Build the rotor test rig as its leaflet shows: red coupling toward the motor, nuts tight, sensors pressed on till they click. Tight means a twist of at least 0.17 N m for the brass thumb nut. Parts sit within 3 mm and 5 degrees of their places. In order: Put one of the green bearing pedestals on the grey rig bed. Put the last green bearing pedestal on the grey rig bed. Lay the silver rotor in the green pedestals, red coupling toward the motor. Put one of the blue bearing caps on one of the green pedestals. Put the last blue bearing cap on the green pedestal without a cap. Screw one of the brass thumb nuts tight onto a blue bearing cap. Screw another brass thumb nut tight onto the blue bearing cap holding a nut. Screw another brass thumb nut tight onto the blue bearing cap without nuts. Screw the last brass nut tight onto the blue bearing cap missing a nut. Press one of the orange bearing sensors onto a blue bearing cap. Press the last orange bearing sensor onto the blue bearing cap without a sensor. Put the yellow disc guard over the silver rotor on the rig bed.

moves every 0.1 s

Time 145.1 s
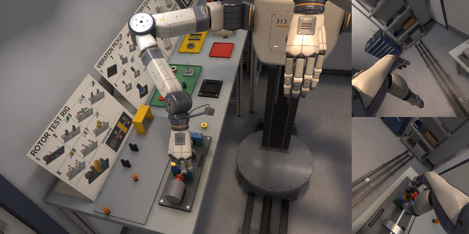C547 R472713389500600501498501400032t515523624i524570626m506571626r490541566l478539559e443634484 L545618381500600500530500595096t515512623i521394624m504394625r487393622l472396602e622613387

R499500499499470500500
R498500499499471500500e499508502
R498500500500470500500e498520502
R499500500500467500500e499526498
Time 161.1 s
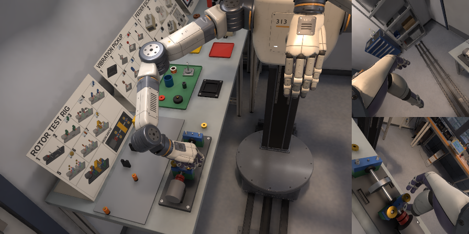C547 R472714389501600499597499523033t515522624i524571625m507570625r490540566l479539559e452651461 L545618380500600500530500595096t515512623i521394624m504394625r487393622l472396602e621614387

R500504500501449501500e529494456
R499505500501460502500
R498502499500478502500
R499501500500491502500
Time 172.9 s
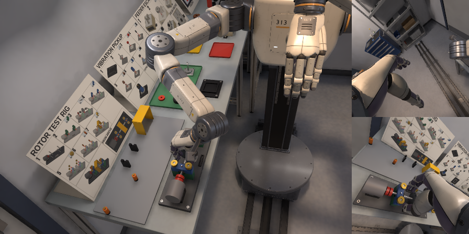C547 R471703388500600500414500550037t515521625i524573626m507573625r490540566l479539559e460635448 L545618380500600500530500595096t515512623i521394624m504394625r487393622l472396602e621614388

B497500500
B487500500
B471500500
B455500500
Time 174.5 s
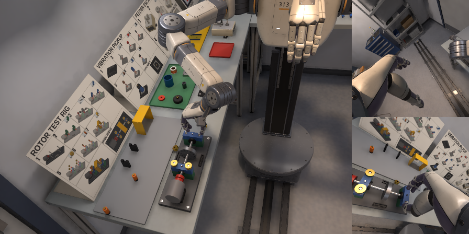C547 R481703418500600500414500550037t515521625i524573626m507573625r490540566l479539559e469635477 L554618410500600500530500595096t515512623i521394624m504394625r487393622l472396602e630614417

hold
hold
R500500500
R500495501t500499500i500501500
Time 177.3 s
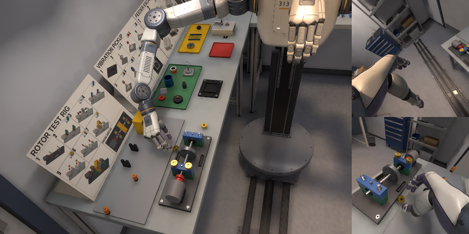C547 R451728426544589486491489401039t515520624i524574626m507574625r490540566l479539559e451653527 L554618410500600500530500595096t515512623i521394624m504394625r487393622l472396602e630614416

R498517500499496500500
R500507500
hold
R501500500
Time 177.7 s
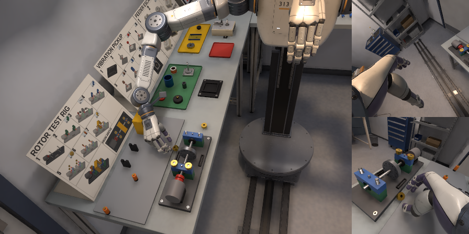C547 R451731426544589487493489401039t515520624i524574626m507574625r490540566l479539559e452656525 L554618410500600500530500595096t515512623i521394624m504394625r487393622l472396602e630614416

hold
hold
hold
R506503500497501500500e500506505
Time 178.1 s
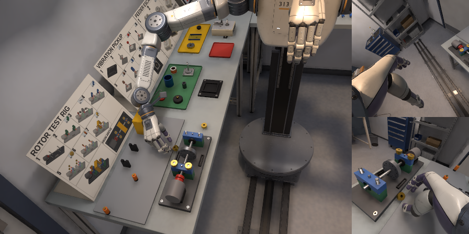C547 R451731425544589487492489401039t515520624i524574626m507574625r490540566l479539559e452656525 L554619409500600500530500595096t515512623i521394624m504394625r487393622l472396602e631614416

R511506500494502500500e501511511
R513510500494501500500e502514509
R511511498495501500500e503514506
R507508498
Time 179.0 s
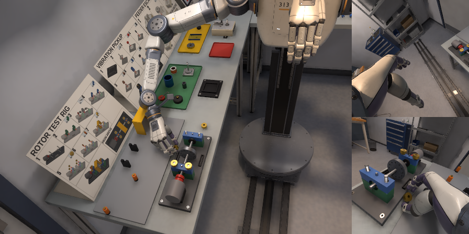C547 R456735425543588479490481402037t518521624i524573626m507574625r490540566l479539559e453662529 L554618410500600500530500595096t515512623i521394624m504394625r487393622l472396602e630614417

R500501500
Rt497504500i500494500m500495500
Rt498504500i500494500m500495500
Rt499504500i500494500m500495500
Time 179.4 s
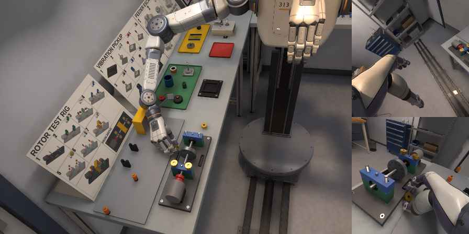C547 R456735424543587479490481402027t516526624i524568626m507568625r490540566l479539559e453662529 L554618410500600500530500595096t515512623i521394624m504394625r487393622l472396602e630614417

Rt499504500i500493499m500495500
Rt499499500i499492499m500495500
Ri499492499m500495500
Rm499500500
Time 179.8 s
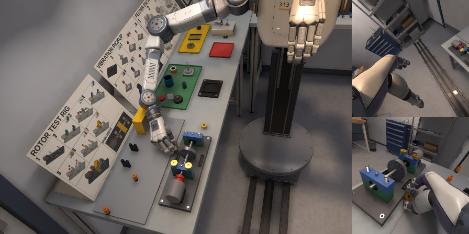C547 R456735424543587478490481402020t516527624i524561626m507562626r490540566l479539559e453662529 L554618410500600500530500595096t515512623i521394624m504394625r487393622l472396602e630614417

Rt500505499i500499499m500499499
Rt500512497i499497499m500496498r500501498l500500499
Rt501518495i499494498m500492497r500500497l501500497
Rt501517495i498492497r500500497
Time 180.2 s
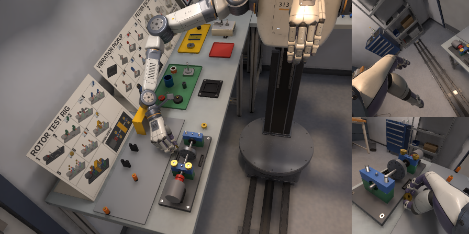C547 R456735425543587478490481402017t516530624i524561625m507562625r490540564l479539558e453662529 L554618410500600500530500595096t515512623i521394624m504394625r487393622l472396602e630614417

Ri498491497m499491496r500500497l501501497
Rr500500497
Rr500500497l500500498
Rr500500497l500500498
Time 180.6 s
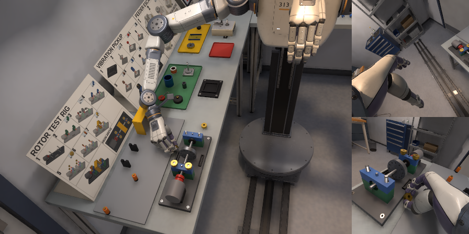C547 R456735425543587479490481402016t516530624i523560625m506562625r490540561l479540555e453662529 L554618410500600500530500595096t515512623i521394624m504394625r487393622l472396602e630614417

hold
Rr500501497l500501498
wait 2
Rt500516496r499501499l500501499
hold
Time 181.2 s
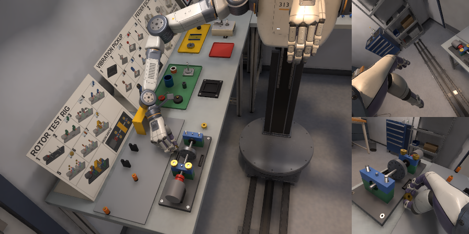C547 R456735425543587479491481402016t516530624i523560625m506562625r490541557l478541552e453662529 L554618410500600500530500595096t515512623i521394624m504394625r487393622l472396602e630614417

hold
R500499500t500516495r500502499
R500490500e500499505
R500479500500499500500e499495508
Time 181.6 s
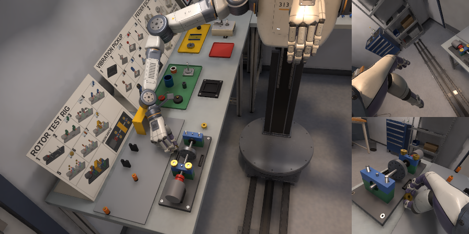C547 R456734425543588479491481402016t515530624i523560625m506562625r490543556l478542551e453662530 L554618409500600500530500595096t515512623i521394624m504394625r487393622l472396602e630614417

R500468501499497500500e497488507
R501464500498492501500
R505469500496480504500
R507478500495469507500
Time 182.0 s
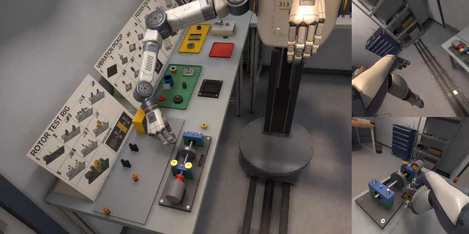C547 R457721425544588482503478402016t515530624i523560625m506562625r490543556l478542551e452658531 L554618410500600500530500595096t515512623i521394624m504394625r487393622l472396602e630614417

R509486501493462508500
R509490501493459508500
R510491501493459508500e506505460
R510491501493459509500
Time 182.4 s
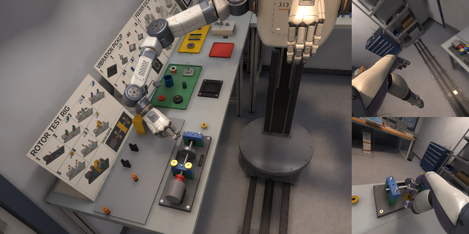C547 R460716426539592496556473421016t515530624i523560625m506562625r490543556l478542551e453661518 L554619410500600500530500595096t515512623i521394624m504394625r487393622l472396602e630614417

R511491501492459509500
R511491501493459509500
R511491501493459509500
R511491502493459509500e511489463
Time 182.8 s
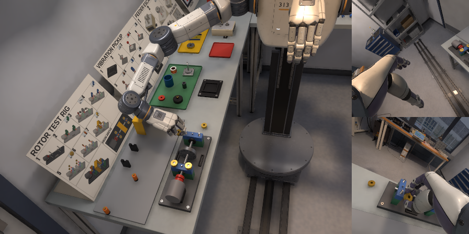C547 R464713427527596504591476466016t515530624i523560625m506562625r490543556l478542551e457661503 L554618410500600500530500595096t515512623i521394624m504394625r487393622l472396602e630614417

R511492503493458509500e511486467
R511491503493459509500e509485472
R512491503493459509500
R511491503493460509500
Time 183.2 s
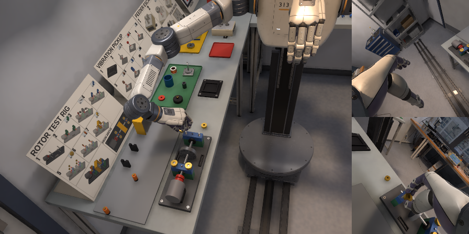C547 R468709428512599505596487523016t515530624i523560625m506562625r490543556l478542551e461656492 L554619409500600500530500595096t515512623i521394624m504394625r487393622l472396602e630614417

R510493503494462509500
R508496503495467508500
R506503502497479505500
R503510501498490502500i499493498
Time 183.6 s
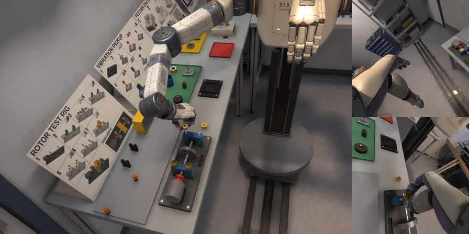C547 R470708429500600500578500563016t515530624i523560625m506562625r490543556l478542551e462654489 L554618410500600500530500595096t515512623i521394624m504394625r487393622l472396602e630614417

R500510500
hold
hold
R501500500
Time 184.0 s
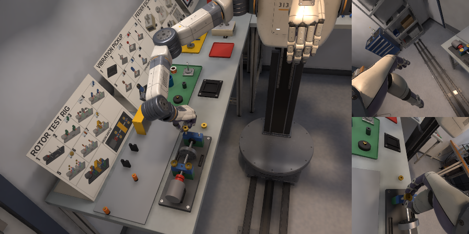C547 R470710429500600500576500565016t515530624i523560625m506562625r490543556l478542551e462655489 L554618410500600500530500595096t515512623i521394624m504394625r487393622l472396602e630614417

hold
hold
hold
R500502501
R500505502
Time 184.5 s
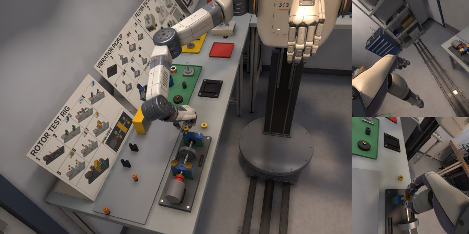C547 R471711429500600500576500565016t515530624i523560625m506562625r490543556l478542551e462655489 L554618410500600500530500595096t515512623i521394624m504394625r487393622l472396602e630614417

R500506501
R500506500
R500506500
R500506500
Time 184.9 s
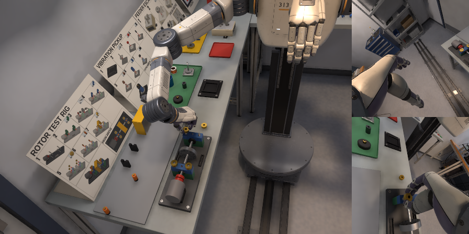C547 R471713429500600500576500565016t515530624i523560625m506562625r490543556l478542551e462656489 L554618410500600500530500595096t515512623i521394624m504394625r487393622l472396602e630614417

R500506500
R500506500
R501506500
hold
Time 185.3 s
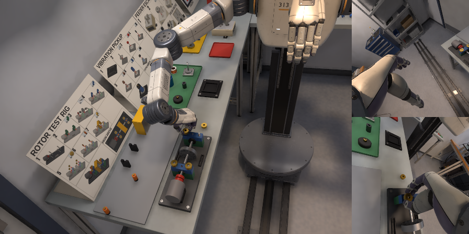C547 R470715429500600500576500565016t515529624i523559625m506561624r490543556l478542551e463657489 L554618410500600500530500595096t515512623i521394624m504394625r487393622l472396602e630614417

R500500500
Ri499494498m500494498
R501500499
hold
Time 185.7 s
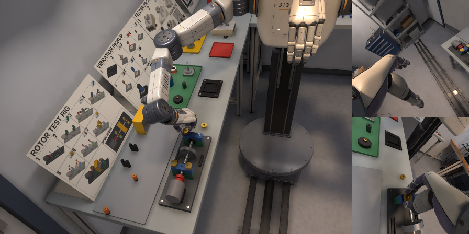C547 R470715429500600500576500565016t515529624i524559625m506561624r490543556l478542551e463657489 L554619410500600500530500595096t515512623i521394624m504394625r487393622l472396602e630614417

hold
hold
R501500499500509500500t502520493i499493497m500492497
R502500500500521500500t502522492i499492497m499491497
R502500500500538500500t502523492
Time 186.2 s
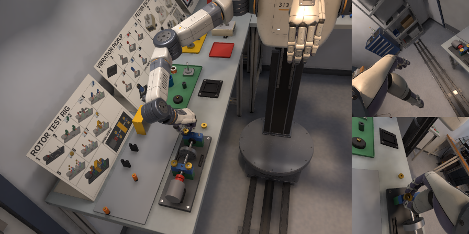C547 R470715429500600500584500554016t516529624i524559625m506561624r490543556l478542551e462657491 L554618409500600500530500595096t515512623i521394624m504394625r487393622l472396602e630614417

R501500500500551500500
R502500500500558499500m500491497e480498549
R502500500499560499500
R501500499499560500500
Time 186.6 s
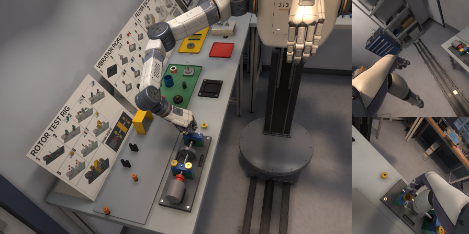C547 R471715429500600501599501483015t516529624i524559625m506561625r490543556l478542551e455657509 L554618410500600500530500595096t515512623i521394624m504394625r487393622l472396602e630614417

R501500499499560500500
R501500499499554499500
R501500499499548499500
R501501499500545500500
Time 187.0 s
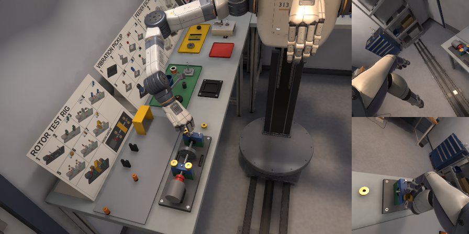C547 R471715429500600500560500420015t515530624i524558625m506561625r490543556l478542551e451654526 L554618410500600500530500595096t515512623i521394624m504394625r487393622l472396602e630614417

R501501499500542500500
R501500500500540500500e499491510
R501501500500539500500
R501501499500540501500
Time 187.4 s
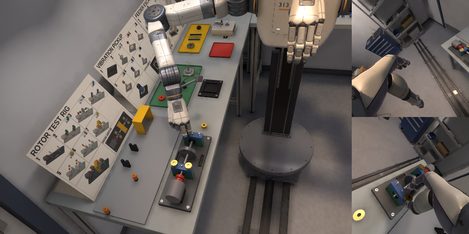C547 R471715429501600501508501400015t514530624i524558625m506562625r490543556l478542551e451651532 L554618410500600500530500595096t515512623i521394624m504394625r487393622l472396602e630614417

R501501499500542501500m500489495
R500501499500545501500
R500501499500551500500
R500501499500556500500
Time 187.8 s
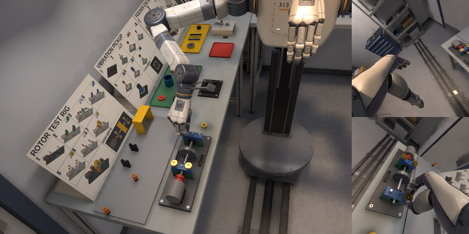C547 R471715429501600500448500414015t514531624i524558625m506562625r490543556l478542551e451654526 L554618410500600500530500595096t515512623i521394624m504394625r487393622l472396602e630614417

R500501499501559501500
R500501499501560501500
R500501500501560501500t505521493m499487495
R500501500501561500500e520516449
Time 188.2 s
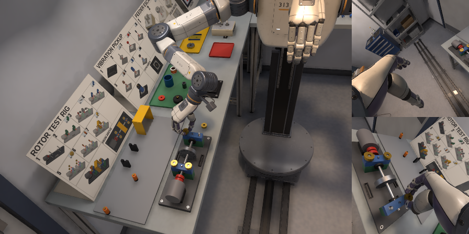C547 R470715428500600499402500479015t514531624i524559625m506563625r490543556l478542551e456662508 L554618410500600500530500595096t515512623i521394624m504394625r487393622l472396602e630614417

R500501501502561500500e519499449
R501501500502557500500e515477453
R500501500502551500500e512468461
R500500500501538500500e509474474
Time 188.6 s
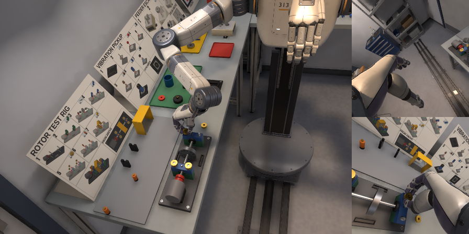C547 R470715429500600499416500554015t516531624i524560625m506562625r490543556l478542551e462656491 L554618410500600500530500595096t515512623i521394624m504394625r487393622l472396602e630614417

R501500500501522500500
hold
hold
hold
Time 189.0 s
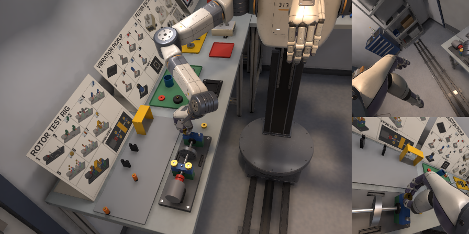C547 R470715429500600500428500569015t517531624i524560625m506562625r490543556l478542551e463653487 L554618410500600500530500595096t515512623i521394624m504394625r487393622l472396602e630614417

R501499500501498500500t501517494m500490496e500495499
R501497500501495500500t500507498i499497499m500496498e499491500
R501495500500487500500t500499500i500501500m500501500e496482503
R501493500500476500500t500497500i500502500m500503500e493476508
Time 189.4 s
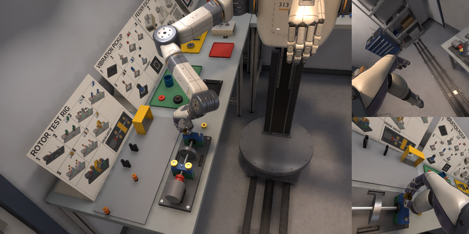C547 R470715429500600500422500563017t518531624i525562625m506563625r490543556l478542551e462650487 L554619409500600500530500595096t515512623i521394624m504394625r487393622l472396602e630614417

R500492500500461500500t499495500i500504500m500504500e488478519
R500495501500449500500t499492500i500508500m500507500r500498503l500498502e484484530
R500499501500442500500t498495500i499507500r500499503l501497503e482489538
R499500501500441500500m500503500r500498506l501498505
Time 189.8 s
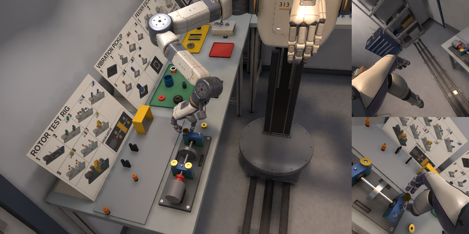C547 R471713429500600500400500504031t517524624i524569625m506570626r490542558l478540553e457643498 L554619410500600500530500595096t515512623i521394624m504394625r487393622l472396602e630614417

R499500500500441500500r500500504l501500504
R499500501500441500500r500499502l500500503
R500500501500441500500r500500502
R500500501499442500500r500500502l500500502
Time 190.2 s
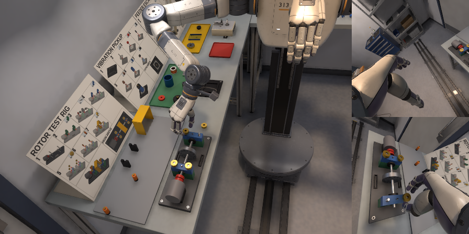C547 R471713429500600501429501429032t516523624i524570625m506571626r490541562l478539557e451642518 L554618410500600500530500595096t515512623i521394624m504394625r487393622l472396602e630614417

R499500500499448500500r500500502
R498500500499455500500r500500502l500500502
R498500500500459499500
R498500500500462499500e500495508 Le500500500
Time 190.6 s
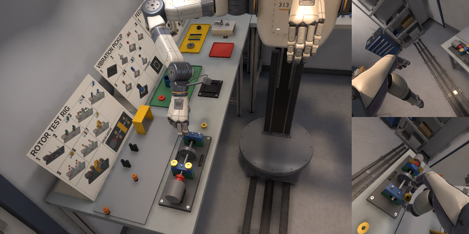C547 R471713429499600501488501401032t516523624i524570625m506571626r490541565l478539559e450642529 L554618410500600500530500595096t515512623i521394624m504394625r487393622l472396602e630614417

R498500499499464499500r500499501
R498500499499466499500
R499501500500465500500
R499500500500463500500
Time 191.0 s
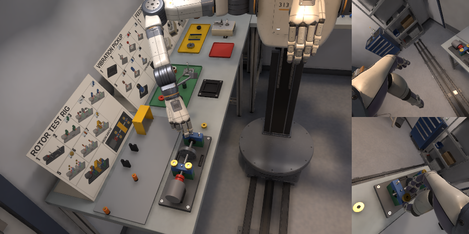C547 R470713429500600501536501407032t516523624i524570625m506571626r490540566l478539560e450642528 L554618410500600500530500595096t515512623i521394624m504394625r487393622l472396602e630614417

R500500499499462500500
R500500499500456500500
R501500500500448500500
R501499499500442500500
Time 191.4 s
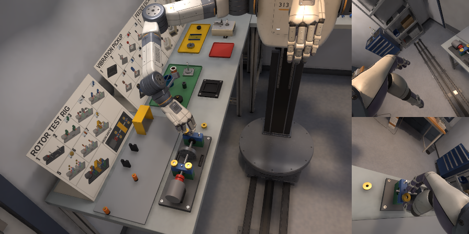C547 R470713429499600500582501443032t516523624i524570625m506571626r490540566l478539560e451645518 L554618410500600500530500595096t515512623i521394624m504394625r487393622l472396602e630614417

R501500499500440500500e513505446
R500501499501441500500
R500502500501440500500
R500505500501445501500e522501452
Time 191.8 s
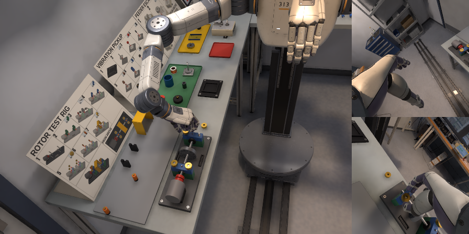C547 R471713429501600499597500522032t516523624i524570625m506571626r490540566l478539560e457647497 L554619409500600500530500595096t515512623i521394624m504394625r487393622l472396602e630614417

R500506500501452501500
R499504500501467501500
R499503501501484501500
hold
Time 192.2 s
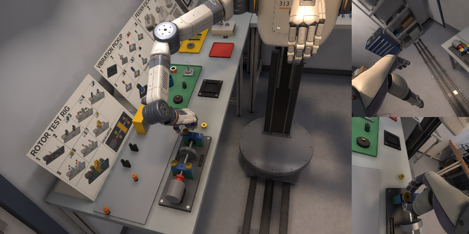C547 R471715429501600500576499565032t516523624i524570625m506571626r490540566l478539560e463648486 L554619409500600500530500595096t515512623i521394624m504394625r487393622l472396602e631613416

hold
hold
R501501500t499504500i500495500m500494500
R501502500
